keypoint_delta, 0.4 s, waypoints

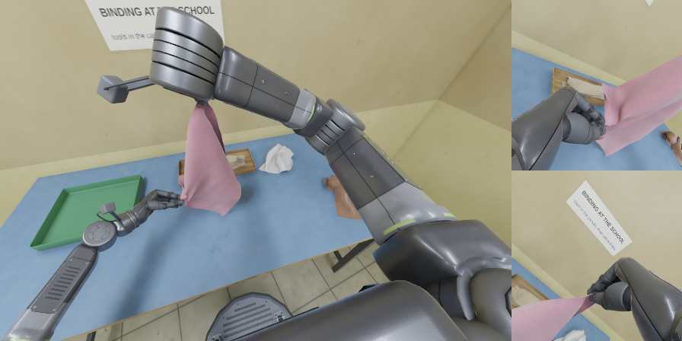R -127 182 402, 0 87 49, -35 -46 82, 0, tips 14 43 125, 23 49 125, 4 50 125, -12 47 122, -28 50 110. L -265 517 348, 91 33 26, 28 0 -96, 0, tips 15 -37 126, 22 -50 126, 4 -47 125, -13 -47 122, -28 -49 109. Base. Camera 663, 0 73 69, 100 0 0

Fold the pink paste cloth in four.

R500500500t503517494i498491496m501496498r500500500l500500500 L522507511504489500504489500t501480493i498510496m500504498r500499500l500500500 B500500500
